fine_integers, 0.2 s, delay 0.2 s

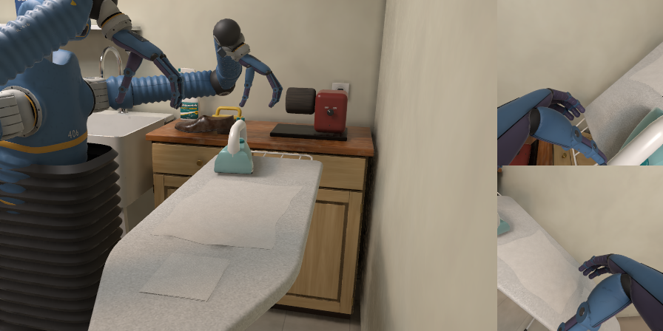R 576 -380 1148, 0 0 -100, 100 0 0, 116, tips 15 -27 139, 23 111 142, 6 111 142, -11 111 137. L 727 91 1083, 1 0 -100, -100 -7 -1, 79, tips 15 6 144, 23 -87 142, 6 -88 142, -10 -90 137. Camera 1008 -1290 1294, -21 94 -29, 98 22 2
57642,-38020,114803,-22201,-22171,26,11620,1502,-2702,13872,2305,11069,14224,606,11095,14215,-1056,11149,13747,72732,9126,108269,-22930,21393,-52,7875,1487,628,14440,2290,-8683,14219,587,-8809,14208,-1034,-8986,13738

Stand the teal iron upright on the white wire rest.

57700,-38007,114960,-22210,-22191,12,11620,1502,-2701,13872,2305,11069,14224,607,11094,14215,-1056,11148,13747,66874,6407,106779,-23249,21140,25,7924,1501,609,14128,2289,-8835,14214,588,-8869,14206,-1038,-8962,13737
